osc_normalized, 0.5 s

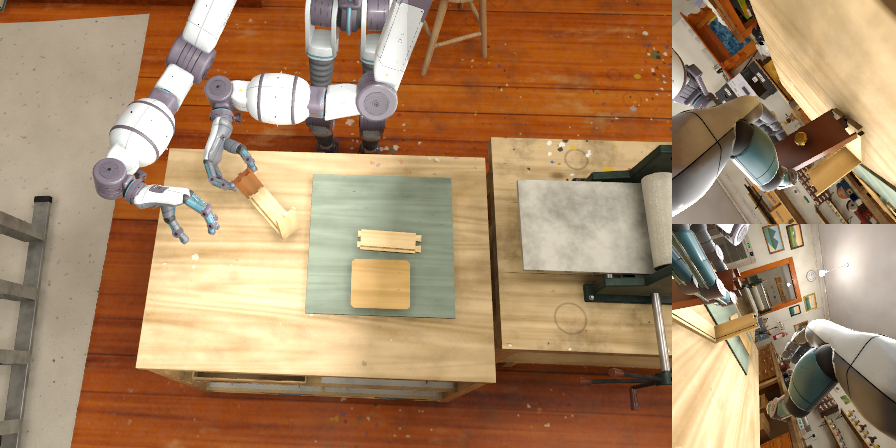R 715 -320 176, 59 54 -60, -22 82 53, 82, tips 21 7 153, 30 109 155, 6 110 155. L 527 -246 125, 68 74 0, -73 67 15, 53, tips 21 -18 153, 29 -92 155, 6 -92 155. Base. Camera 1197 116 1636, -34 -5 -94, -11 99 -2

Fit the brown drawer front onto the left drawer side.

[0.000, 0.000, 0.000, 0.000, 0.000, 0.000, -0.38, 0.000, 0.000, 0.000, 0.000, 0.000, 0.000, 0.000, 0.000, 0.000, -0.073, 0.075, -0.027, -0.161, -0.162, -0.021, 0.36, 0.000, 0.000, 0.000, 0.000, 0.000, 0.000, 0.000, 0.000, 0.000, 0.000, 0.000, 0.000]
